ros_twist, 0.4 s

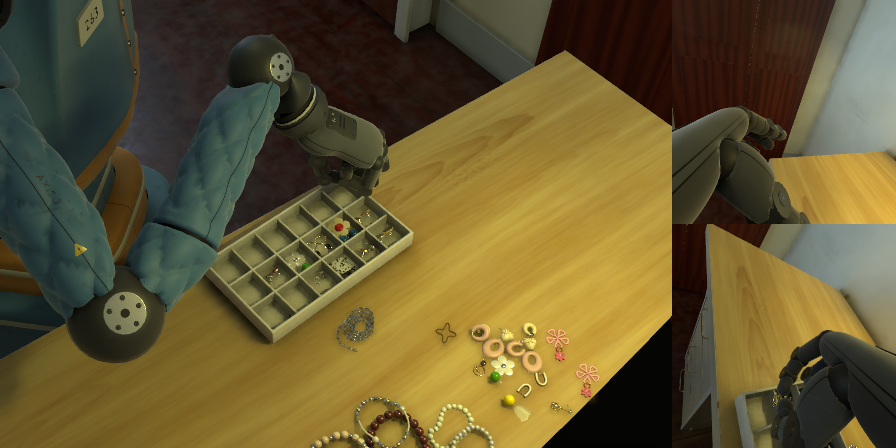R 484 -118 46, 0 0 -100, 100 8 0, 0, tips 17 35 108, 24 53 109, 6 45 65, -13 42 58. L 523 139 275, 57 -53 -63, -70 -72 -2, 96, tips 17 13 122, 29 -106 124, 6 -107 125, -18 -107 121. Camera 531 -858 866, -5 63 -77, 99 13 4

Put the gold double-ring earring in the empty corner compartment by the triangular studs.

right_twist: {linear: {x: -0.013, y: 0.015, z: -0.047}, angular: {x: 0.00, y: 0.00, z: 0.00}}
right_gripper: {position: 0.000}
right_thumb: {thumb_x: 0.000, thumb_y: 0.000, thumb_z: 0.000}
right_index: {index_x: 0.000, index_y: 0.000, index_z: 0.000}
right_middle: {middle_x: 0.000, middle_y: 0.000, middle_z: 0.000}
right_ring: {ring_x: 0.000, ring_y: 0.000, ring_z: 0.000}
left_twist: {linear: {x: 0.000, y: 0.001, z: 0.000}, angular: {x: 0.00, y: 0.00, z: 0.00}}
left_gripper: {position: 0.096}
left_thumb: {thumb_x: 0.000, thumb_y: 0.000, thumb_z: 0.000}
left_index: {index_x: 0.000, index_y: 0.000, index_z: 0.000}
left_middle: {middle_x: 0.000, middle_y: 0.000, middle_z: 0.000}
left_ring: {ring_x: 0.000, ring_y: 0.000, ring_z: 0.000}
